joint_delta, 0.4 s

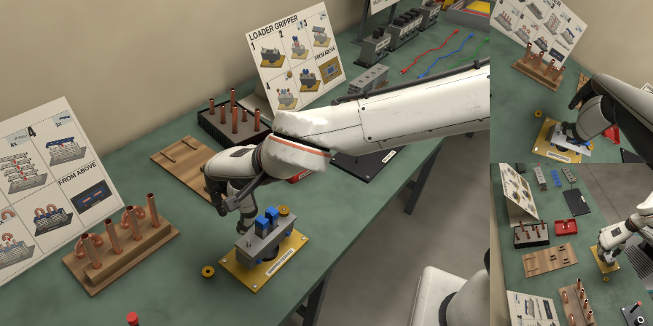R joints -18 -6 121 -48 48 48, 562 87 157, -1 -2 -100, 93 -36 -1, 20, tips 21 37 176, 22 96 178, 9 61 105, -14 57 93, -30 56 84. Torso joints 430. Base. Camera 314 508 724, 35 -67 -66, -88 -47 1

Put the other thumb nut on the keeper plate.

R502571502587332414499t500500500i500500500m500500500r500500501l500500500 B500500500
